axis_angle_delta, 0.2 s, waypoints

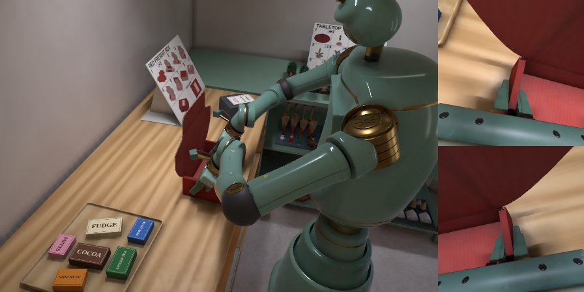R 503 -113 831, 53 -2 -85, -3 -100 0, 9. L 506 118 833, 53 -1 -85, 0 -100 1, 10. Base. Camera 255 945 1597, 17 -81 -56, -97 -25 5

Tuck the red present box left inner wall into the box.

right position: 0.1 0.1 -0.1; rotation: -0.04 -0.90 0.44 1.5; gripper: 0.6
left position: 0.1 0.2 -0.4; rotation: 0.26 -0.97 0.00 0.7; gripper: 2.4
base: 0.0 0.0 0.0
